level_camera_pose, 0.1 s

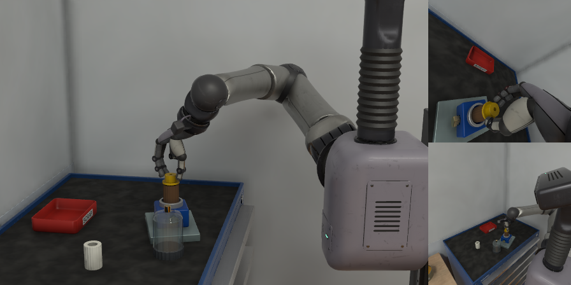R -86 407 1302, 1 100 0, -73 1 68, 31, tips 12 18 104, 20 61 105, 6 61 105, -8 34 55. Base. Camera 532, 0 25 97, 100 0 0
R478602575501600500427501568031t500500500i500500500m500500500r500500500 B500500500

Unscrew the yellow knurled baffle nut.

R478602575500600500482500598031m500500499r500500499
